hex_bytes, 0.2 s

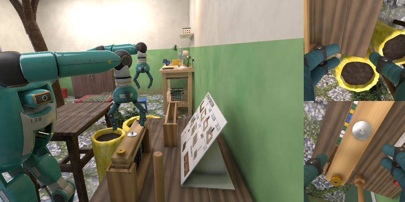R -104 263 619, 0 100 0, 94 0 35, 84, tips 0 -51 145, 12 50 147, -12 50 147. L -65 221 1125, 0 100 0, -100 0 -2, 46, tips 0 32 145, 12 -31 146, -12 -31 146. Base. Camera 504, -2 28 96, 100 6 0

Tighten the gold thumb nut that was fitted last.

7807A87FB7FF7FD4AC539800800800800800800800800800800800800800800800A2A800800800800800800800800800800800800
